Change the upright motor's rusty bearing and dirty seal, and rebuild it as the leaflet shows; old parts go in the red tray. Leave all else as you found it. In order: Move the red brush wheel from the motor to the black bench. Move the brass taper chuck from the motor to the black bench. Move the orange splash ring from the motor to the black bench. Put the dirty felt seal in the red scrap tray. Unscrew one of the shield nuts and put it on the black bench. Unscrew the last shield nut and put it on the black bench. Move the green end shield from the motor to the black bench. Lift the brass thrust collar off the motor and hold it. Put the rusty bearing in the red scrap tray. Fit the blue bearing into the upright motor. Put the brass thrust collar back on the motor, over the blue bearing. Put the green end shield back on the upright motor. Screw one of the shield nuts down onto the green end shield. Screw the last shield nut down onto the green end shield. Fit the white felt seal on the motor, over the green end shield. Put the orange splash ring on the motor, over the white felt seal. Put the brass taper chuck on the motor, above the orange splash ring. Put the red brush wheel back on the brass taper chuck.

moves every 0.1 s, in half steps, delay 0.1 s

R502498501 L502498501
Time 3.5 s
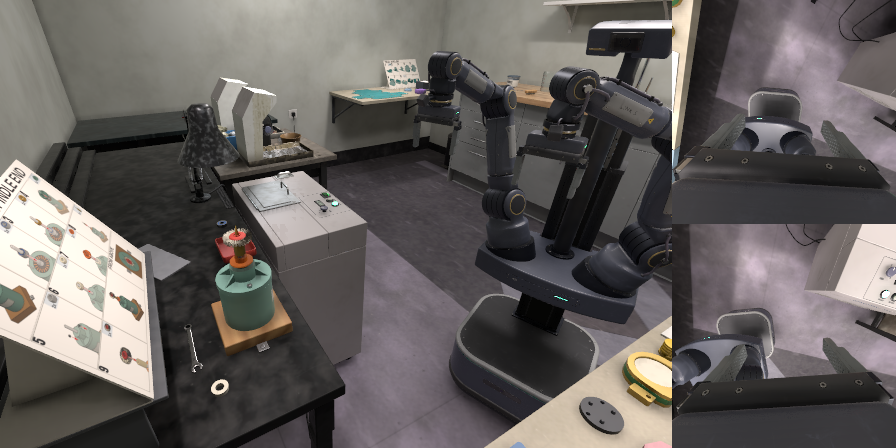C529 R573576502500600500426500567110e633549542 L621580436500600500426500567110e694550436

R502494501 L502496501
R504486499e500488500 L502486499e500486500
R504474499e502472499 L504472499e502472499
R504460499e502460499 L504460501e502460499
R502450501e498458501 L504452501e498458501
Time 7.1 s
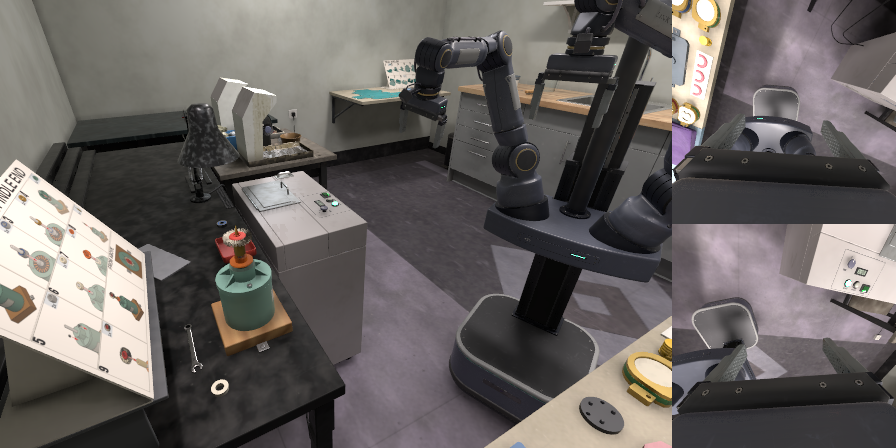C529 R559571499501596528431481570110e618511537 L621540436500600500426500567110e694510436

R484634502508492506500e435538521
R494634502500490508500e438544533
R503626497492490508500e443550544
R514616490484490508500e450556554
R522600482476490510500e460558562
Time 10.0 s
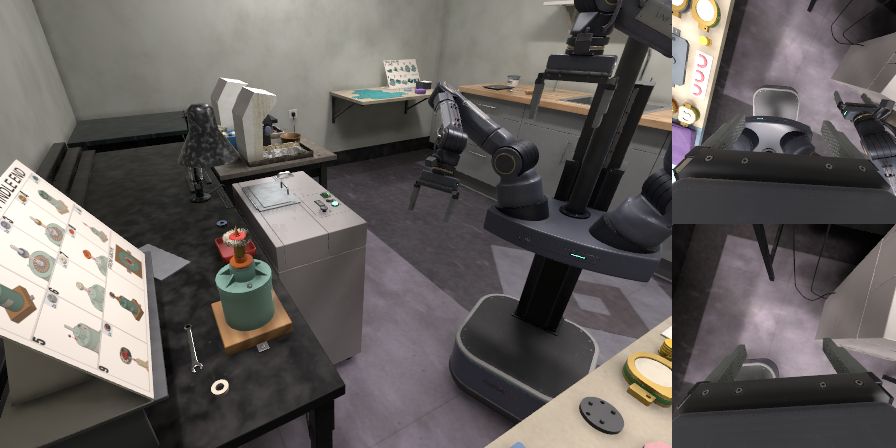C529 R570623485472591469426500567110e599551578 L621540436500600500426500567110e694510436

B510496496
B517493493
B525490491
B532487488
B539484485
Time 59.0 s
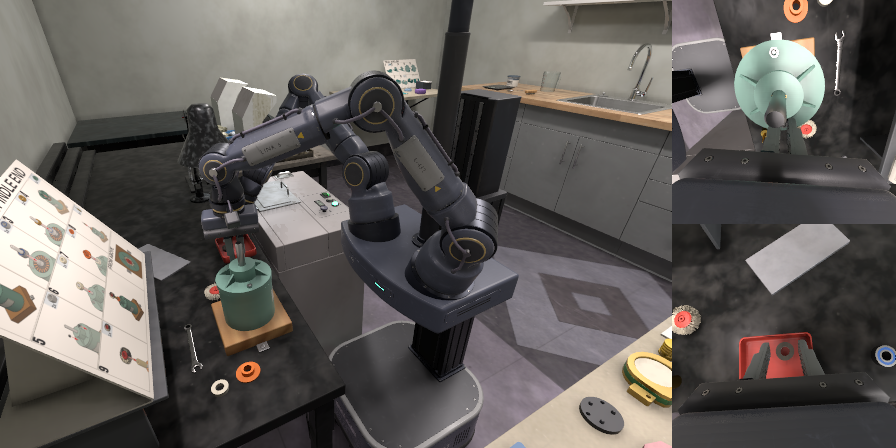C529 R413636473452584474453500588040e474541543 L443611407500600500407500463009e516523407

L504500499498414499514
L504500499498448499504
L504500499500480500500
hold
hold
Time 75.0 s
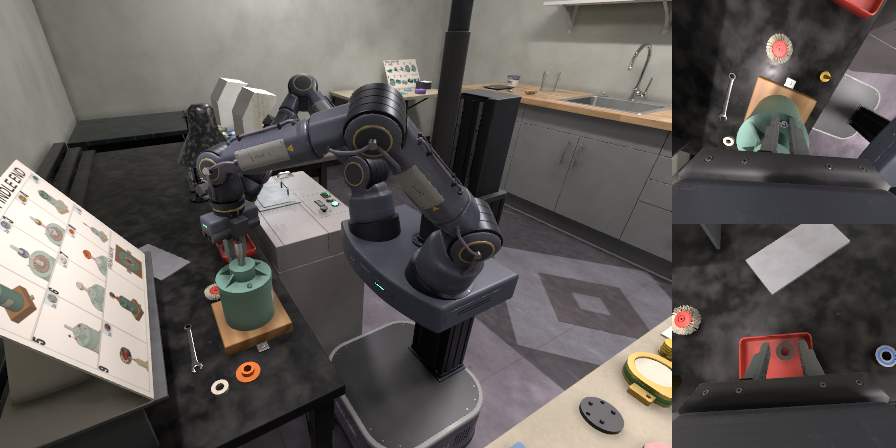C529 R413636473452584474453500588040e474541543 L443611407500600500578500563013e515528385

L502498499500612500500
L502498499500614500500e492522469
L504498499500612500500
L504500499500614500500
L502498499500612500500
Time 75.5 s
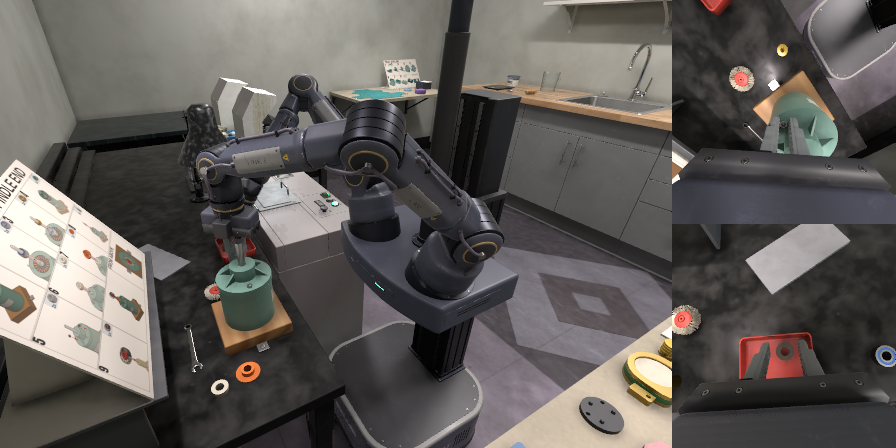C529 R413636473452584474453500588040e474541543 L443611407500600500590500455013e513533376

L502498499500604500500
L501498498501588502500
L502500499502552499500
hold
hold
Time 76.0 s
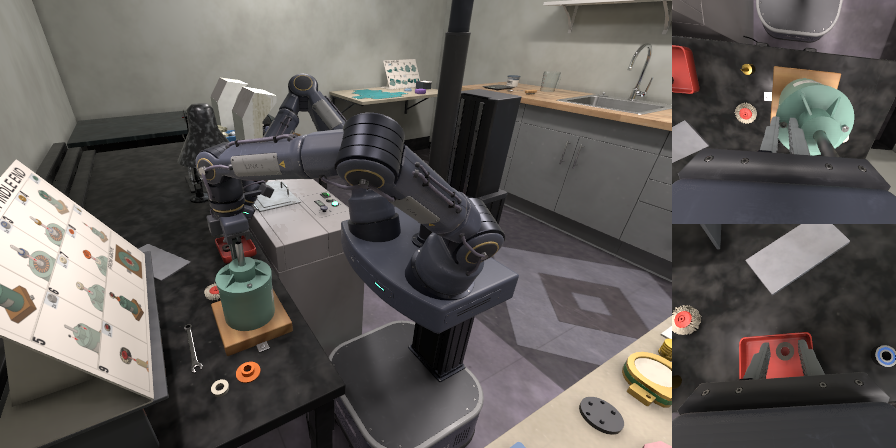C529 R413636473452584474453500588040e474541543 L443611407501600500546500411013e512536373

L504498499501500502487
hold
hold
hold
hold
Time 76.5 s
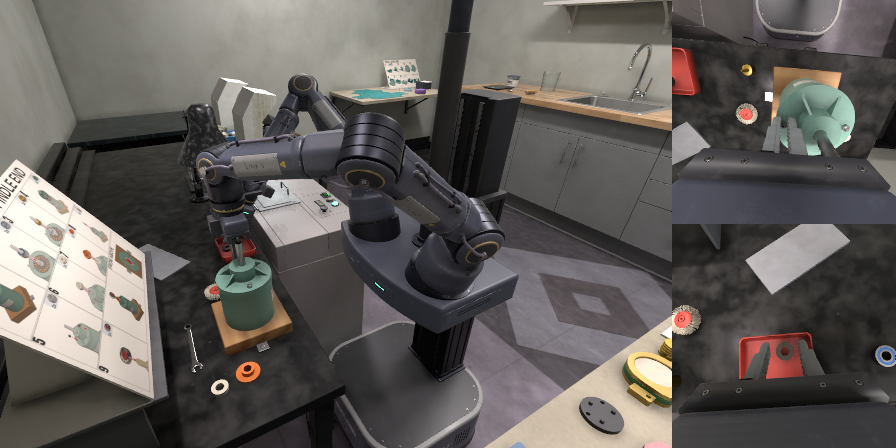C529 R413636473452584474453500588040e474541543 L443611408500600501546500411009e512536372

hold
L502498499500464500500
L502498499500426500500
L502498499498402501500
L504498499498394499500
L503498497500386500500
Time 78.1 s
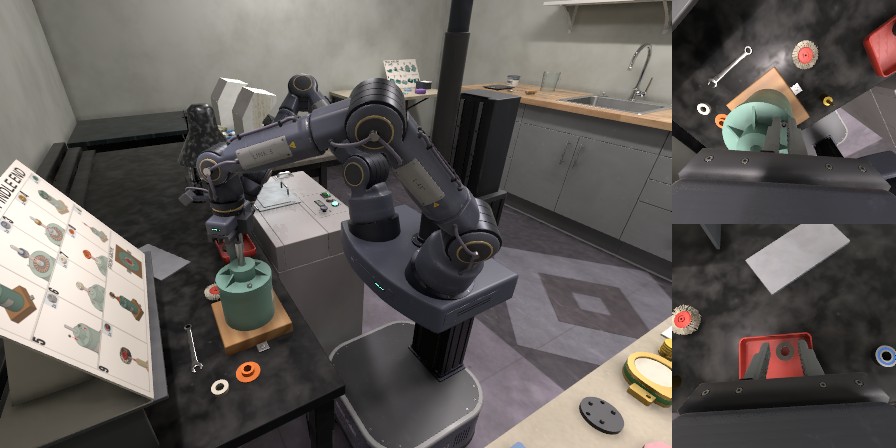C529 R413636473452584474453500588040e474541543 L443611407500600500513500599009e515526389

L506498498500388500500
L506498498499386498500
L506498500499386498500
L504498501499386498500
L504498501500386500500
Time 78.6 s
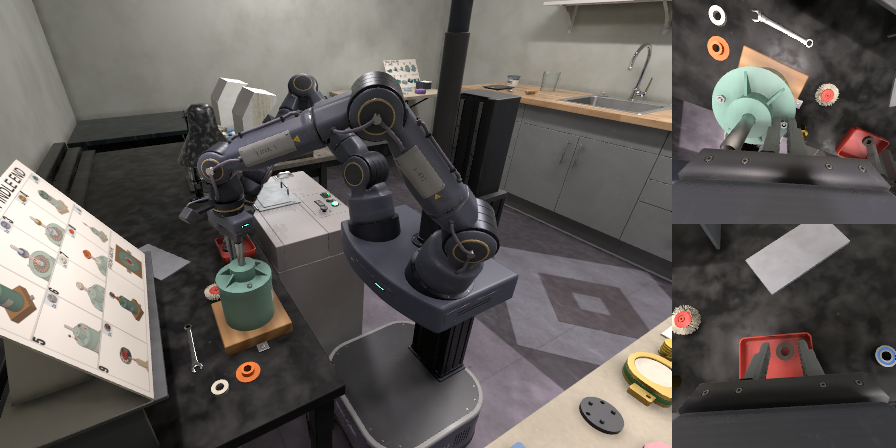C529 R413636473452584474453500588040e474541543 L443610407500600500421500561009e516524398

L504498501500388500500
L504498501500388500500e499500527
L504498501500388500500
L504500499500388500500
L504500499500398500500
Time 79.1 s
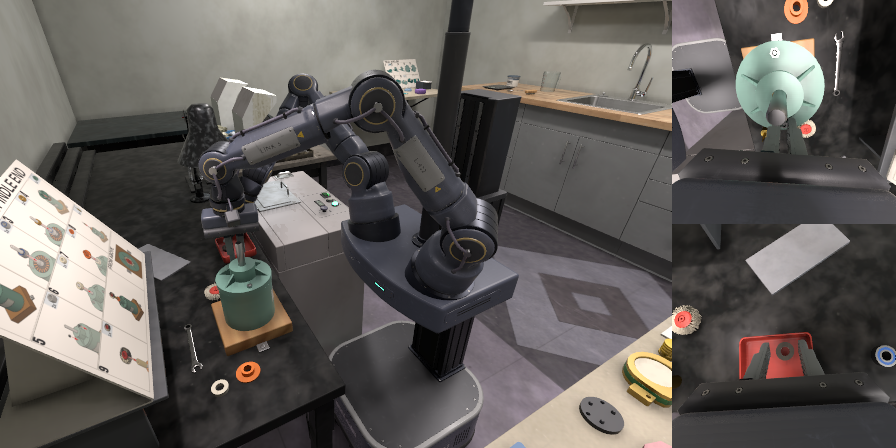C529 R413636473452584474453500588040e474541543 L443610407500600500407500463009e517523406

L502498499500412500500
L502492499500448500500
L502484499500480500500
L502474499
L502466499
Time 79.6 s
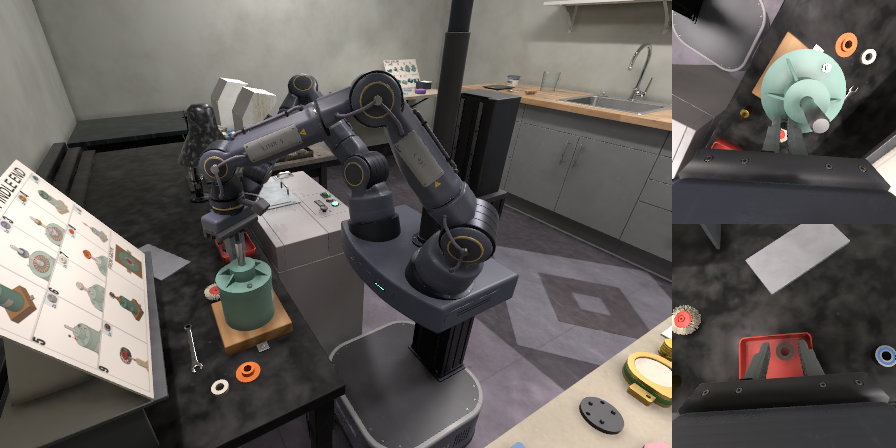C529 R413636473452584474453500588040e474541543 L443608407500600500447500415009e517523411

L502464499
L504470499
L504482499
hold
L502498499
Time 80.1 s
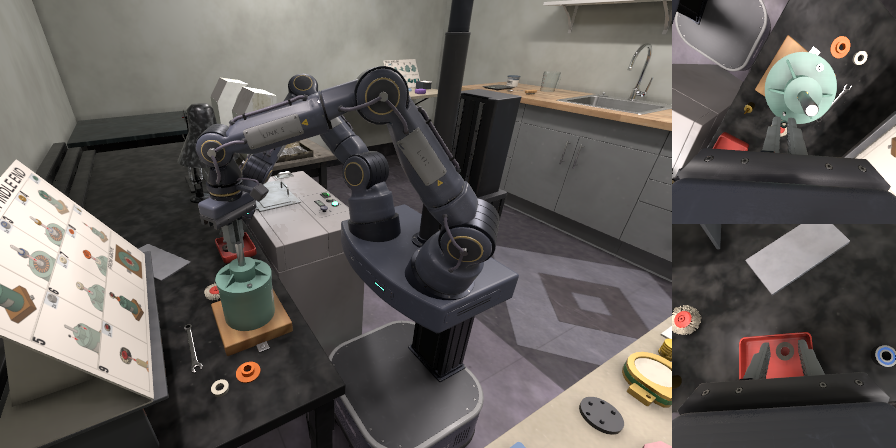C529 R413636473452584474453500588040e474541543 L443602408500600500447500415009e519522411

hold
L501496496
L492486486500502500500
L482476470500506500500
L478474446500518500500
L478478425500528500500
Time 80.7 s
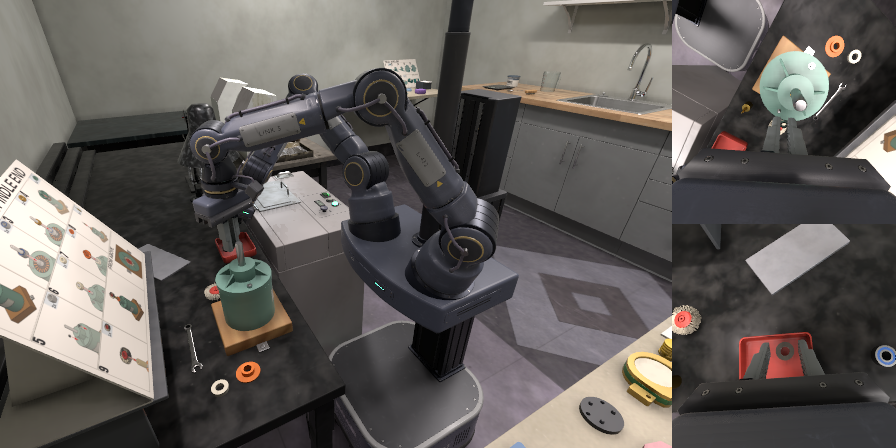C529 R413636473452584474453500588040e474541543 L441599405500600500445500417009e517523410

L494498415501532502500
L511520416501534502500
L526536425500536500500
L532544432500538500500
L533548438500536500500
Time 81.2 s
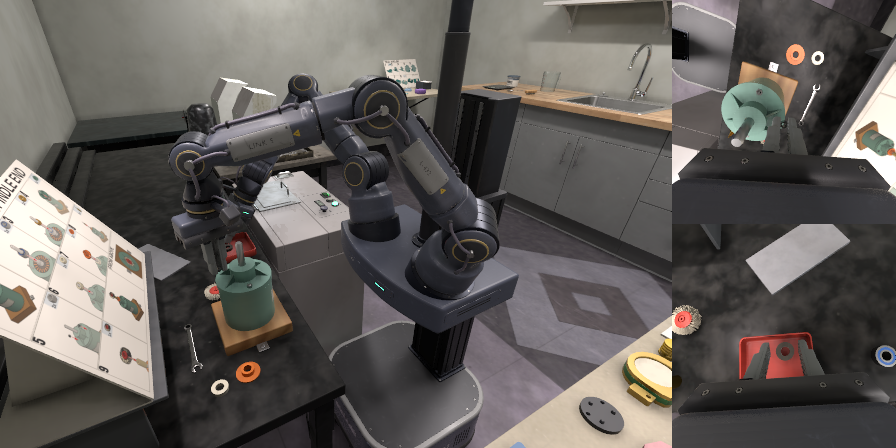C529 R413636473452584474453500588040e474541543 L441601384500600500423500436009e516524398

L534552439500536500500
L534554441500538500500
L535556443500538500500
L535558445500536500500
L535560445500536500500
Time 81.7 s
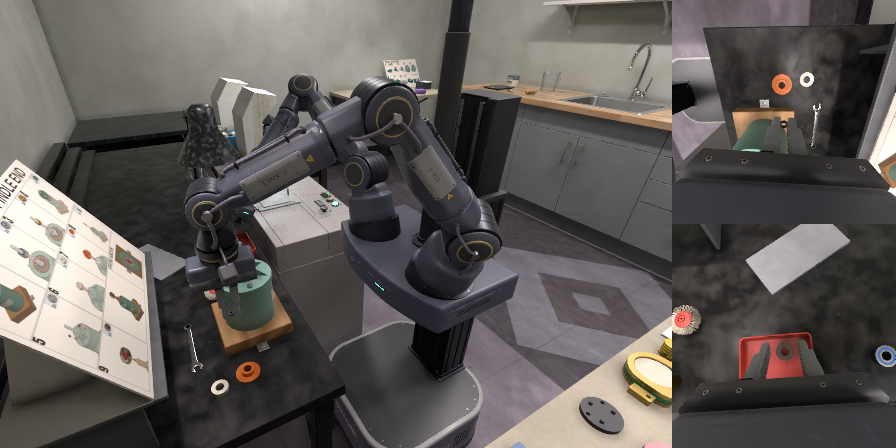C529 R413636473452584474453500588040e474541543 L449615368500600500406501466009e518524387

L533566446501536502500
L531572446501536502500
L529576451500532500500
L523574463498524501500
L515564479498514501500
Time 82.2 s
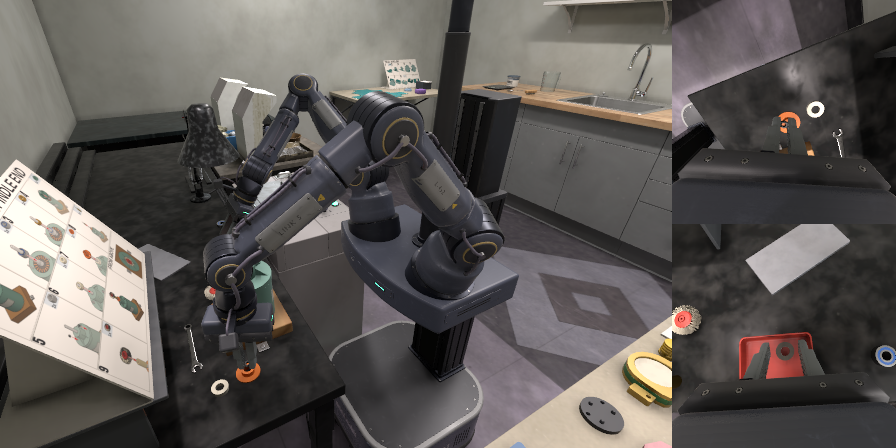C529 R413636473452584474453500588040e474541543 L457634354500600500400500498009e517529376

L508550492
L503534497
L502522499
hold
hold
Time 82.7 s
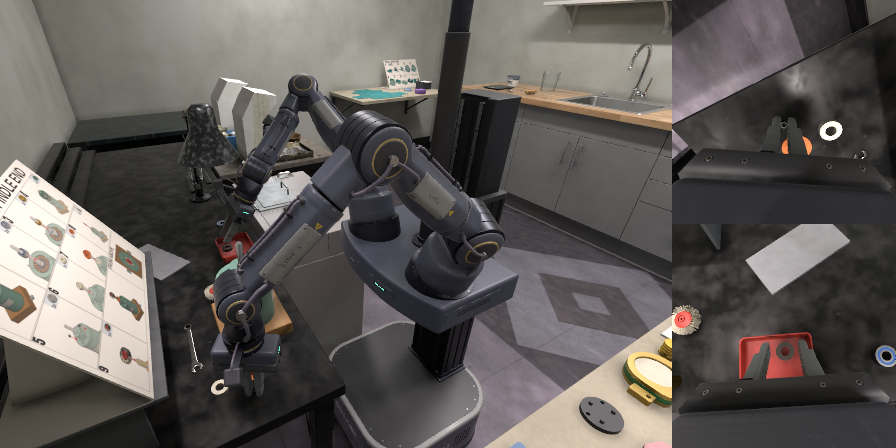C529 R413636473452584474453500588040e474541543 L459646352500600499400500504009e513534373

R502498499
hold
L502502499502500499514
L502502499502500499513
hold
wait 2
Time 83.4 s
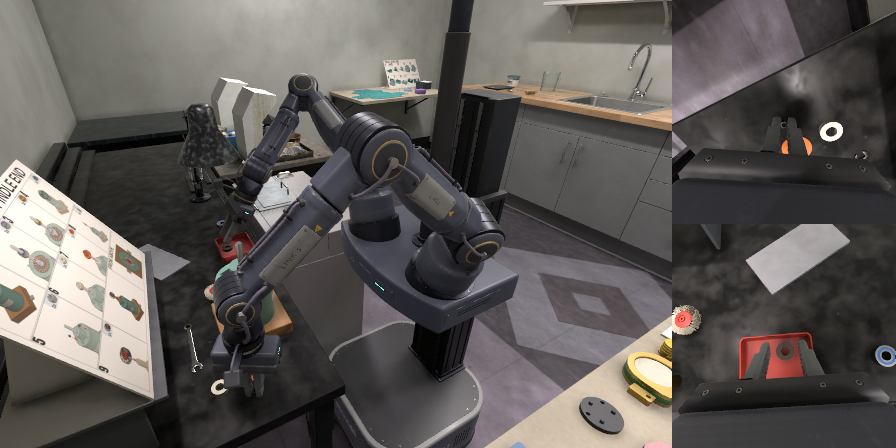C529 R413636473452584474453500588040e474541543 L459646352500600500400500504010e513535373

L498502501
hold
hold
L501482502
L499460504501504502493
L499442511499514502500
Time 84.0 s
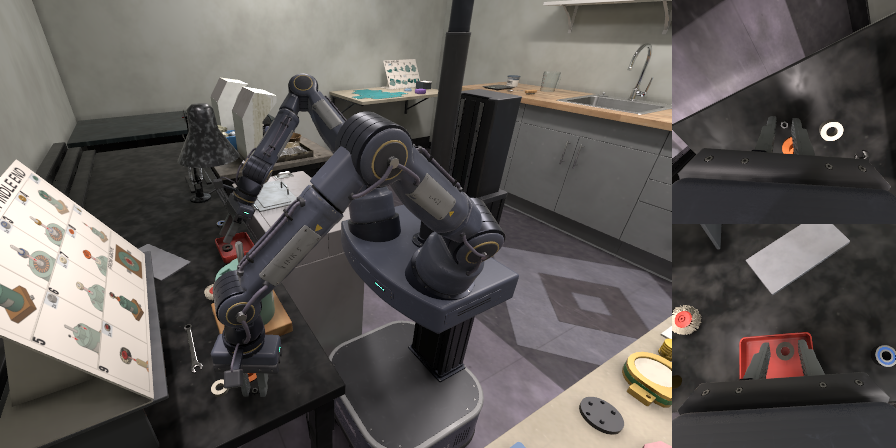C529 R413636473452584474453500588040e474541543 L459646352501600500400501504022e513534373

L501438518500526500500
L500442523500534500500
L498446525500536500500
L497448528500538500500
L499452527500536500500
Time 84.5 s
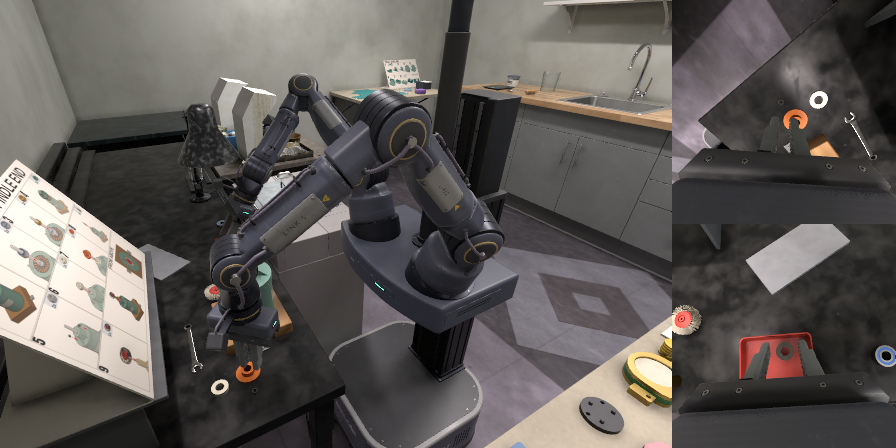C529 R413636473452584474453500588040e474541543 L458629357500600500405500531015e521526375

L497456530500536500500
L498456532500536500500
L498458532500536500500
L498460532499534498500
L496460534500536500500
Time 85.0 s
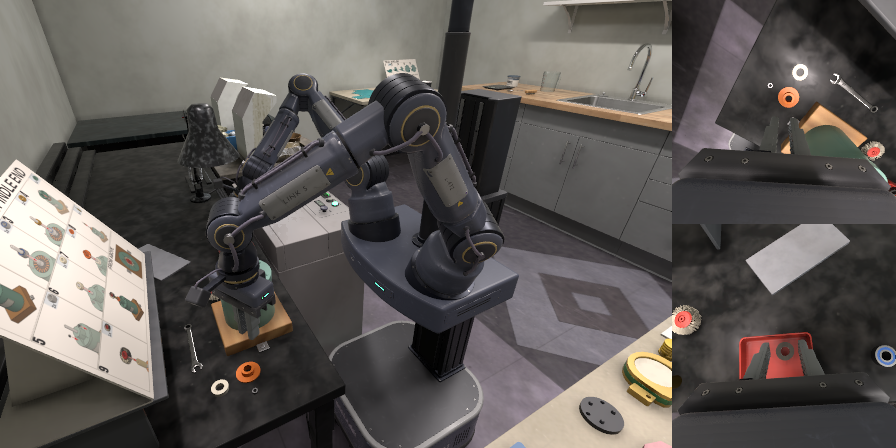C529 R413636473452584474453500588040e474541543 L457619364500600500418500558015e525522377

L496462534500536500500
L497462536502536499500
L496460540500536500500
L497462542500536500500
L498462546500534500500
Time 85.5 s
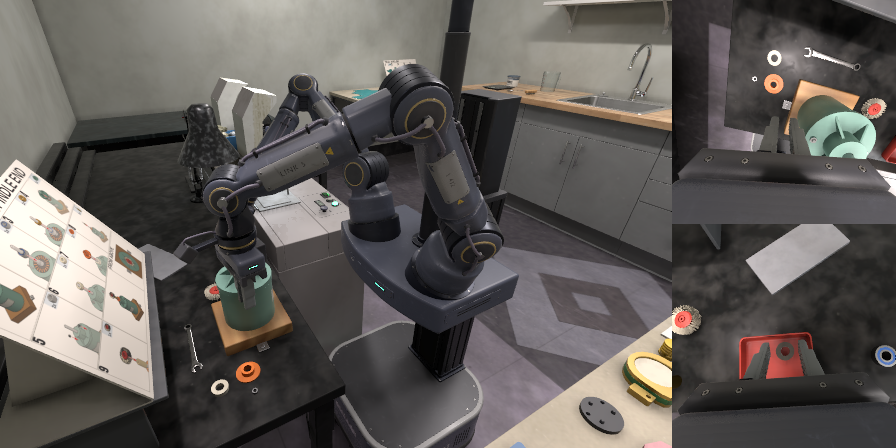C529 R413636473452584474453500588040e474541543 L456609374500600500442500581015e528520379

L497468544500530500500
L496474540500526500500
L496486532500518500500
L498498525500512500500
L502502514502530499500
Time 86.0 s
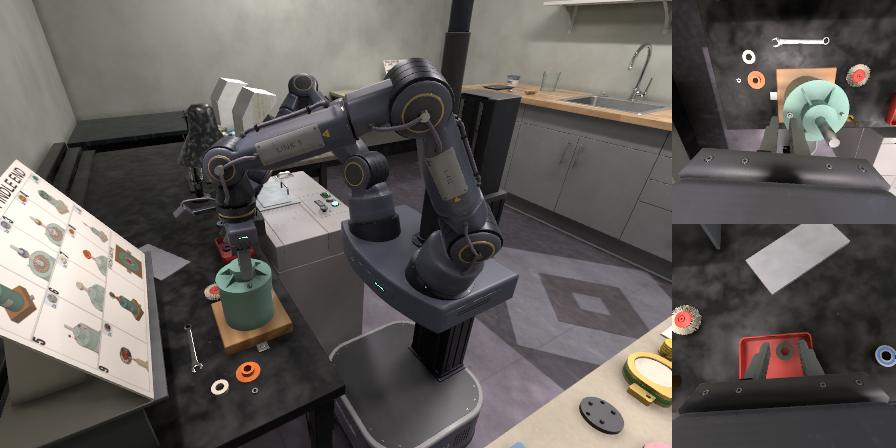C529 R413636473452584474453500588040e474541543 L454601385500600500464500593015e529518382

L503500503502558499500
L501500498500584500500
L502500499500602500500
L502500499500612500500
L504498499500616500500
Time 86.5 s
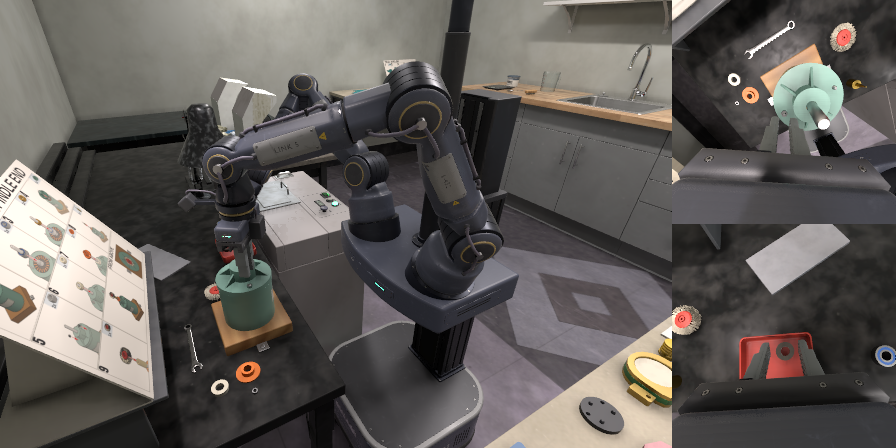C529 R413636473452584474453500588040e474541543 L454602387500600500532500595015e528520377

L504498499500612500500
L502498499500612500500
L502500499500612500500
L502500499502614499500
L504498499502612499500
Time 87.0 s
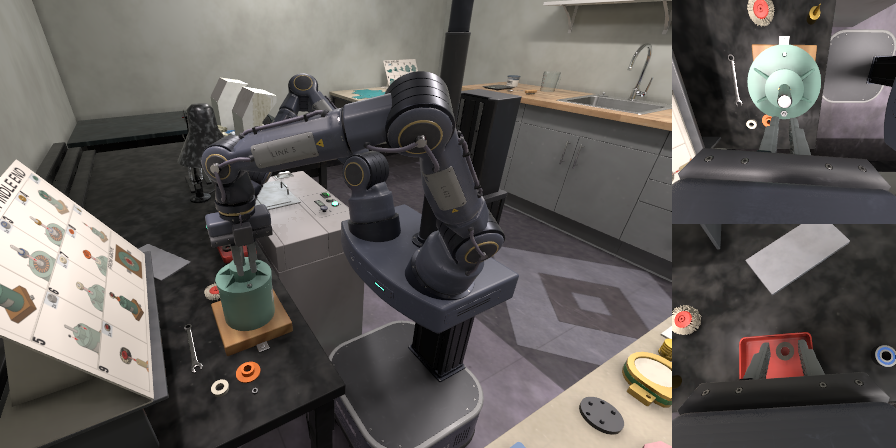C529 R413636473452584474453500588040e474541543 L454602387500600500596500530015e528523372

L504498499501612502500
L502498499501614502500
L502500499500612500500
L502500499500596500500
L502500499500574500500
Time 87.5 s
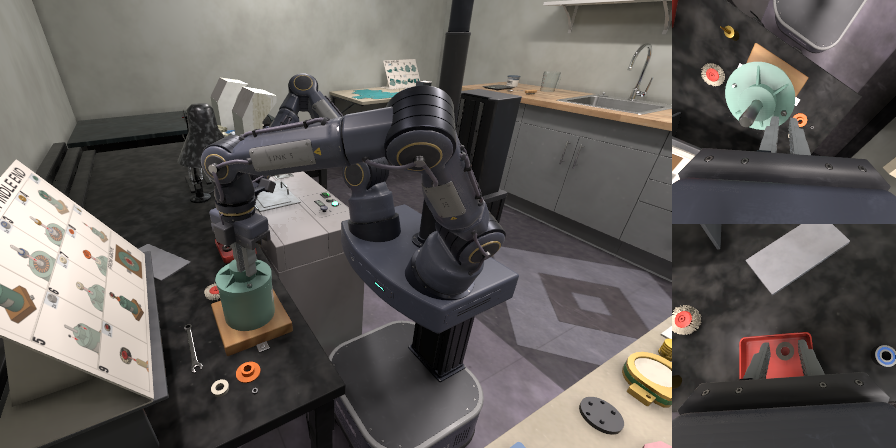C529 R413636473452584474453500588040e474541543 L454602387500600500574500433015e527526366

L502498499500542500500
L502498499500516500500
hold
hold
L504514499
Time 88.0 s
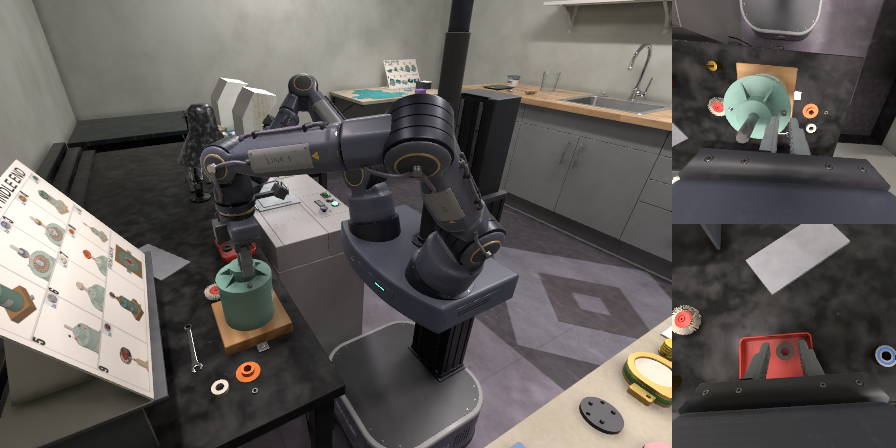C529 R413636473452584474453500588040e474541543 L454602387501600500546500411015e527528364

L504528501
L504536499
L502534499
L502526499
L504518499
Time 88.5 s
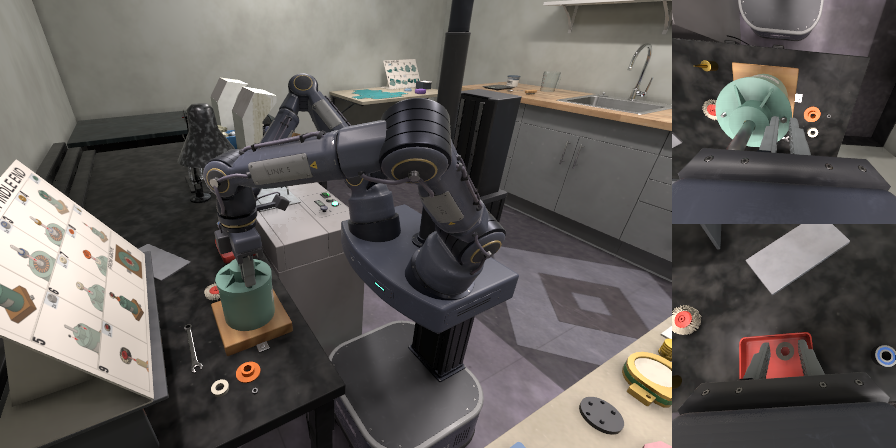C529 R413636473452584474453500588040e474541543 L454609387501600500546500411015e525530363

L504510499
hold
L502498499
L502498499501500502486
hold
hold
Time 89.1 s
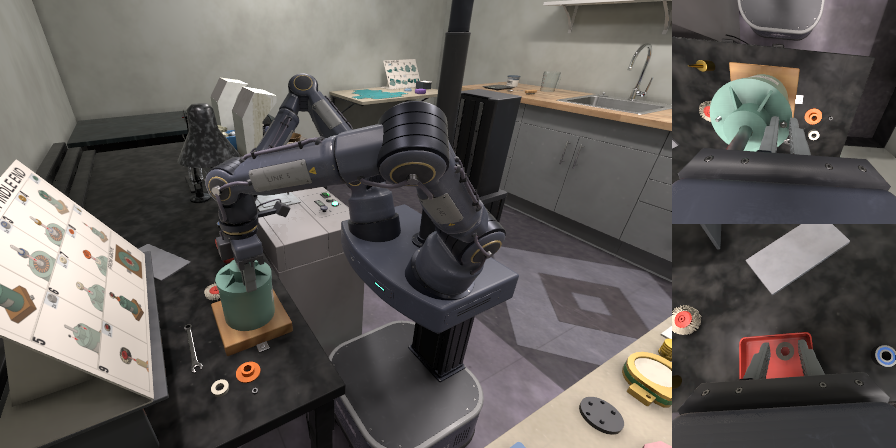C529 R413636473452584474453500588040e474541543 L454611387500600500546500411015e525530363

hold
hold
hold
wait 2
L502498499500464500500
L502498499500426500500
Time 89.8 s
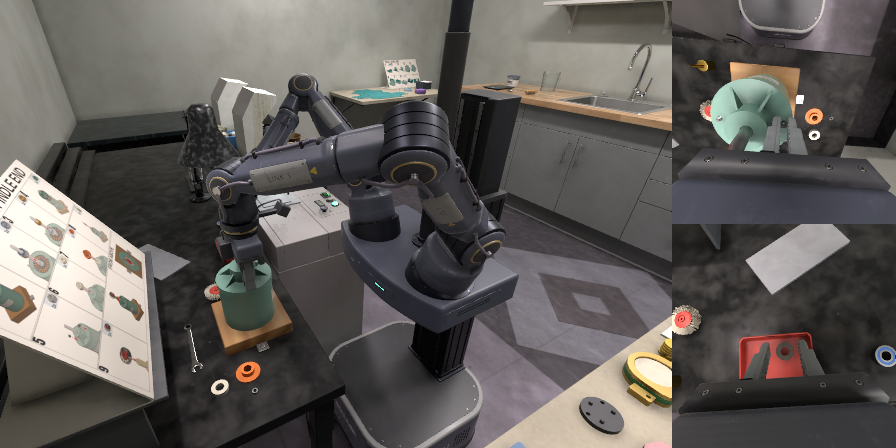C529 R413636473452584474453500588040e474541543 L454611387500600500546500411009e525530362

L502498499500402500500
L504498499500394500500
L503498497500386500500
L503498497500388500500
L503498497499388498500
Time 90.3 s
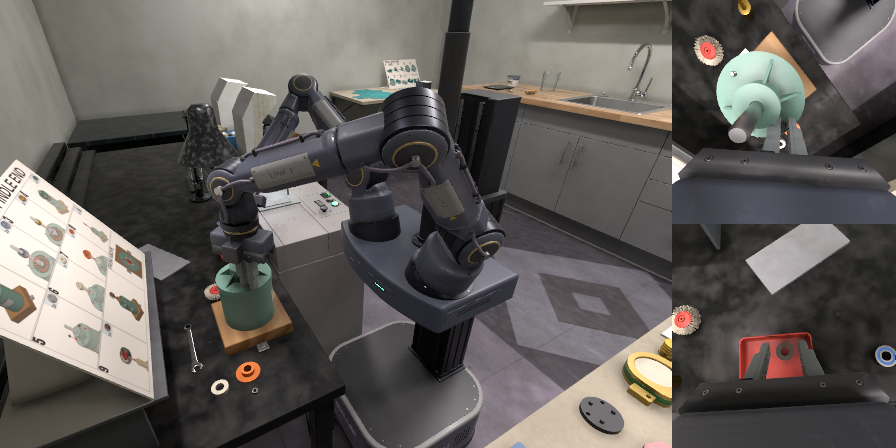C529 R413636473452584474453500588040e474541543 L454611387500600500597501478009e526526368

L503498497499386498500
L504498499500386500500
L504498499498388501500
L504498499499388498500
L504498499499384498500
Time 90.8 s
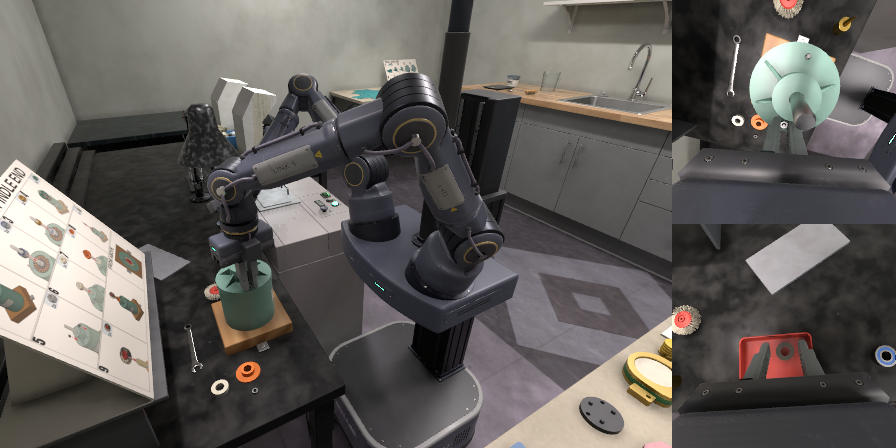C529 R413636473452584474453500588040e474541543 L454611387499600500569500572009e526523375

L504498499500388500500
L506498498500386500500
L506498498500388500500
L506498498499386498500
L504498499499388498500
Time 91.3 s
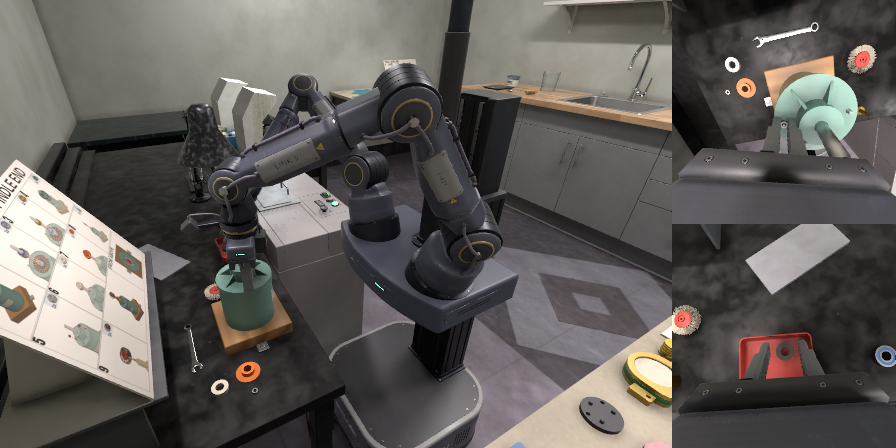C529 R413636473452584474453500588040e474541543 L454611387499600500462500593009e525520385

L504498499500386500500
L504498501500386500500
L504498501500388500500e496498526
L504498501500386500500
L504498501500384500500
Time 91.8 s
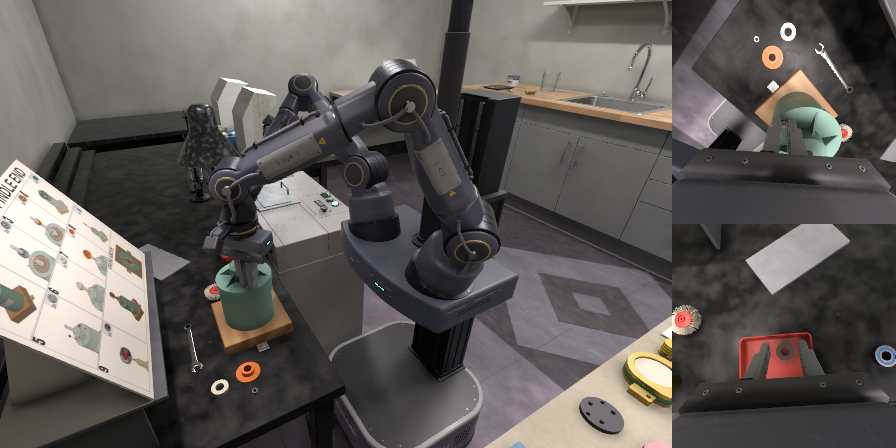C529 R413636473452584474453500588040e474541543 L454611387500600500403500525009e525519391

L504498501500388500500
L504498501500390500500
L504498499500396500500
L504498499500410500515
L502498499500446500504
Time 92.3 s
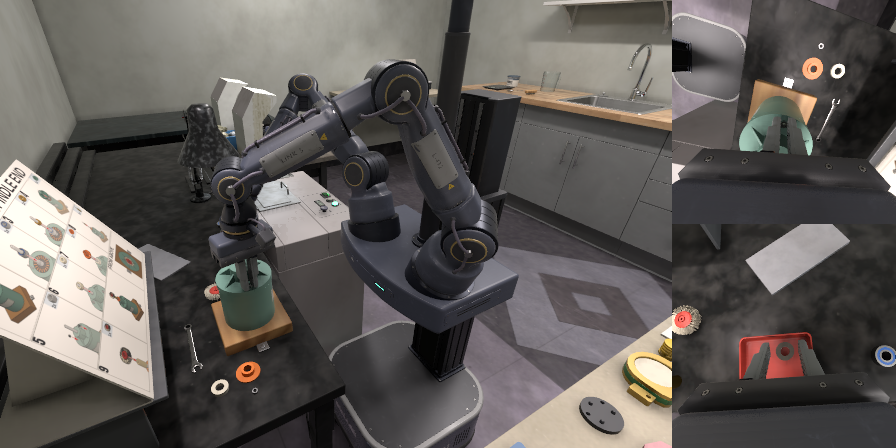C529 R413636473452584474453500588040e474541543 L454611387500600500428500431009e524518400

L502498499500480500500
hold
hold
hold
L504500499500508500500
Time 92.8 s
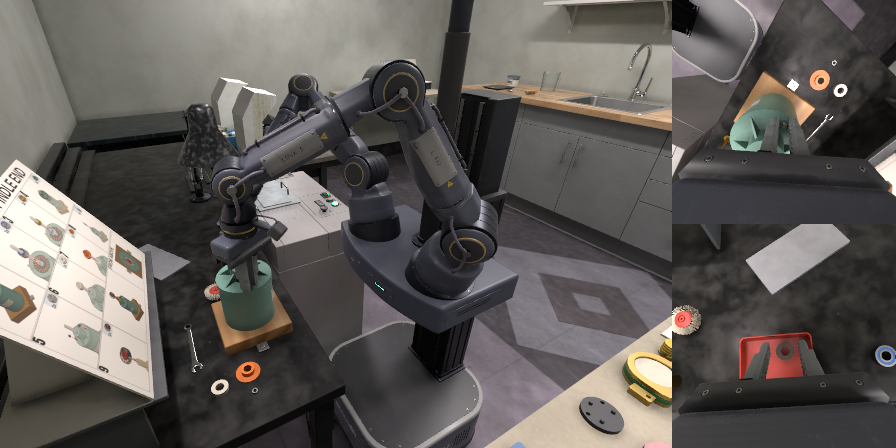C529 R413636473452584474453500588040e474541543 L454611387500600500447500415013e523519402

L504500499500536500500
L502498499500570500500
L502498499500594500500
L502498499500608500500
L504500499500612500500
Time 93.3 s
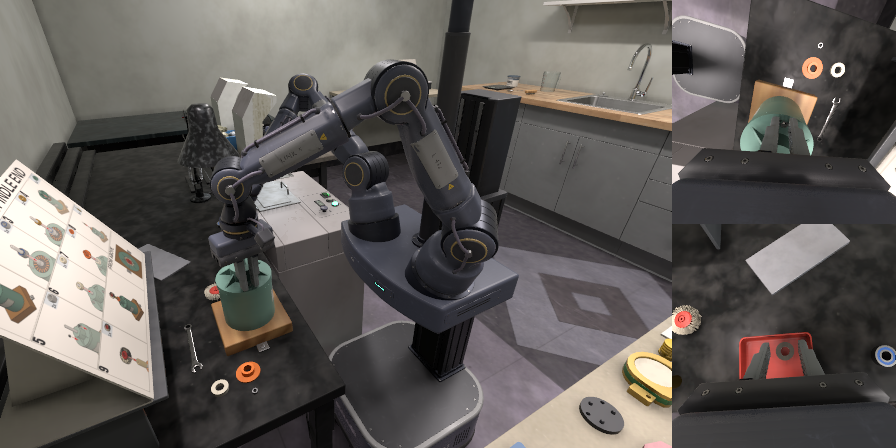C529 R413636473452584474453500588040e474541543 L454611387500600500415500447013e524518398

L504498499500614500500
L502498499502612499500
L502498499502612499500
L501500498500614500500
L504498499500614500500
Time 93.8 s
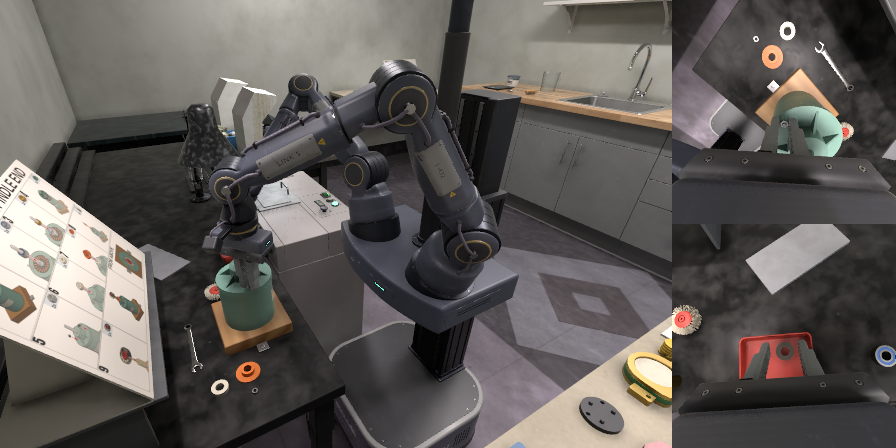C529 R413636473452584474453500588040e474541543 L454611387500600500411500546013e525519389

L504498499500616500500
L502498499500612500500
L502500499500612500500
L502500499500612500500
L504500499500614500500
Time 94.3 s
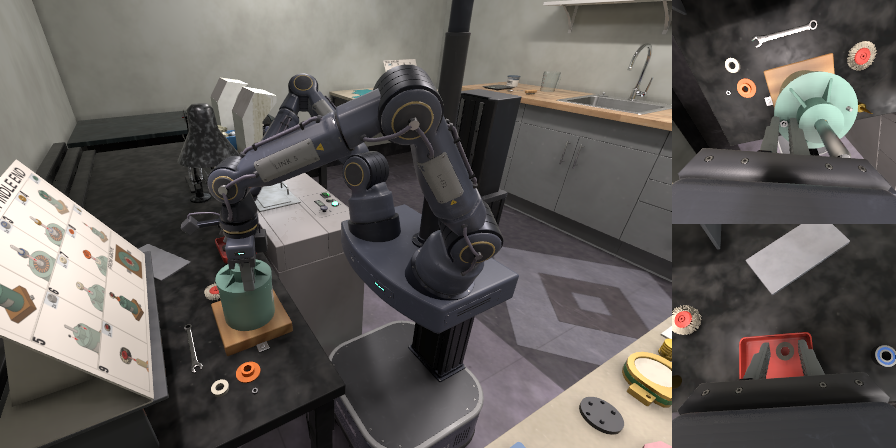C529 R413636473452584474453500588040e474541543 L454611387500600500495500600013e525521380

L502500499500614500500
L502498499500612500500
L502498499500614500500
L504498499500614500500
L504500499500614500500
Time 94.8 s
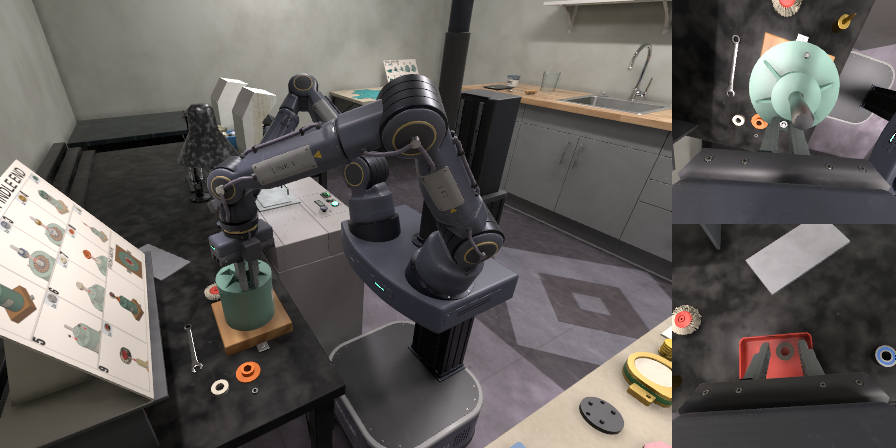C529 R413636473452584474453500588040e474541543 L454611387500600500583500555013e526524373

L502500499500614500500
L502500499500614500500
L502498499502612499500
L502498499502610499500
L502498499500604500500
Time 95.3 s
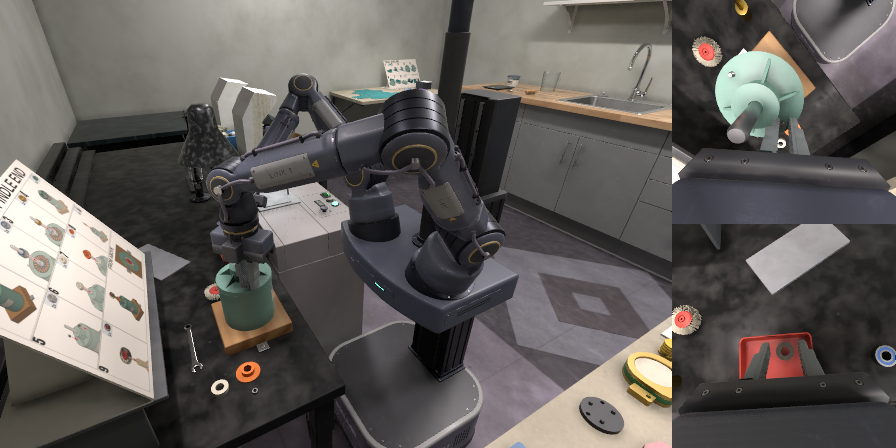C529 R413636473452584474453500588040e474541543 L454611387500600500590500456013e525528366

L502498499501586502500
L502500499501554502500
L504500499500520500500
hold
L502498499500500500487
